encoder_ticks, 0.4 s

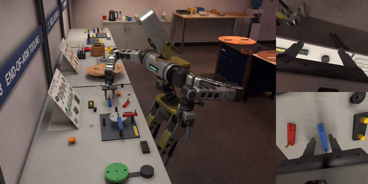R joints 73 68 -89 129 -104 83 -12, 326 -247 60, 0 0 -100, 96 -27 0, 42. L joints 93 121 -81 128 -84 100 -8, 198 470 187, 0 0 -100, 27 96 0, 110. Torso joints 392. Base. Camera 876 1262 877, -42 -80 -43, -89 45 2
2879,2819,1040,3516,865,2992,1910,42,3106,3420,1131,3503,1096,3191,1956,110,392,0,0,2048

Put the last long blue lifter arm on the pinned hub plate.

2853,2811,1026,3502,833,2968,1911,42,3106,3420,1132,3503,1096,3191,1956,110,392,0,0,2048
